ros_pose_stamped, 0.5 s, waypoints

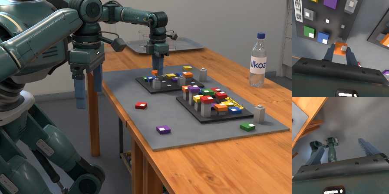R 355 -324 974, 0 0 -100, 0 -100 0, 110. L 398 348 838, 0 0 -100, 60 -80 0, 35. Base. Camera 678 -1183 1308, -20 92 -35, 98 21 0
right_pose: {position: {x: 0.3549, y: -0.3241, z: 0.9737}, orientation: {x: -1.000, y: 0.000, z: 0.000, w: 0.000}}
right_gripper: {position: 0.1100}
left_pose: {position: {x: 0.3980, y: 0.3477, z: 0.8384}, orientation: {x: 0.949, y: 0.315, z: 0.001, w: 0.000}}
left_gripper: {position: 0.0354}
base: {forward: 0.0000, left: 0.0000, turn_left: 0.000}

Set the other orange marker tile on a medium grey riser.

left_pose: {position: {x: 0.3936, y: 0.3551, z: 0.8285}, orientation: {x: 0.961, y: 0.275, z: 0.001, w: 0.000}}
left_gripper: {position: 0.0269}
base: {forward: 0.0001, left: 0.0001, turn_left: 0.000}
